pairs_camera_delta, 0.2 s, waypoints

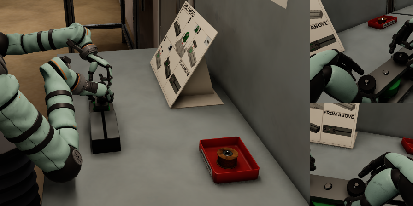R -167 -11 1278, 6 44 89, 99 5 -10, 28, tips 13 11 104, 13 67 106, 6 37 62. L -185 -59 1366, -6 99 -14, -99 -5 10, 28, tips 13 -11 105, 12 -67 106, 5 -37 62. Base. Camera 664, 0 -88 -47

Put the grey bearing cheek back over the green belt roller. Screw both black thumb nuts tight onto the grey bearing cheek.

R: position x=+0 y=+0 z=+0 grip=-1 thumb thumb_x=+0 thumb_y=+0 thumb_z=+0 index index_x=+0 index_y=-1 index_z=+0 middle middle_x=+0 middle_y=+0 middle_z=-1 | L: position x=+1 y=-3 z=+6 grip=-5 thumb thumb_x=+0 thumb_y=-3 thumb_z=+0 index index_x=+0 index_y=+5 index_z=+0 middle middle_x=+0 middle_y=+0 middle_z=+1
